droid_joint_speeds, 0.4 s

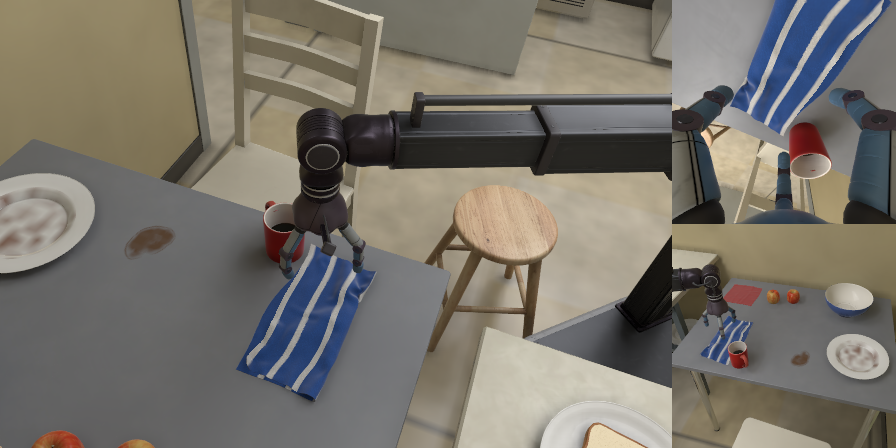R joints 20 190 190 0 -91 25, 820 -272 123, -1 1 -100, 71 -71 -2, 115, tips 0 -70 147, 55 31 146, -55 32 147. Torso joints 619. Camera 1090 312 897, -31 -60 -73, -91 41 5

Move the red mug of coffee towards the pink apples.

[0.20, 0.046, 0.046, -0.02, 0.02, 0.32, 0.31, 0.000, 0.007, 0.001, -0.017, -0.009, 0.001, 0.015, -0.008, 0.001, 0.000]
